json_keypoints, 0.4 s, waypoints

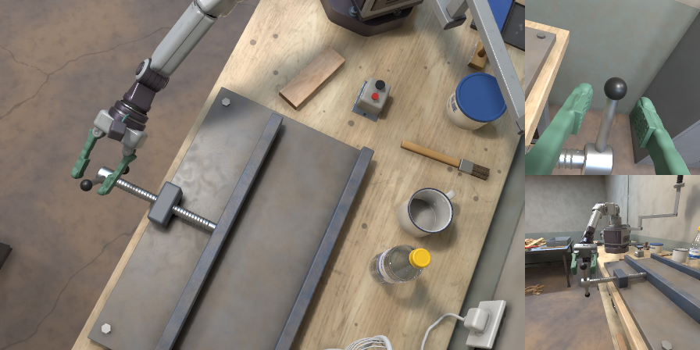R 687 265 1005, 74 57 -35, 62 -78 4, 41. Camera 532 578 1949, -14 -22 -96, -94 34 6
{"arm": {"points": [597.5, 196.6, 1047.3, 667.7, 289.0, 1004.0, 705.7, 241.0, 1006.3]}}

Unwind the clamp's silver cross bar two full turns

{"arm": {"points": [606.9, 206.9, 1050.2, 678.7, 299.4, 1009.8, 716.2, 251.0, 1012.0]}}
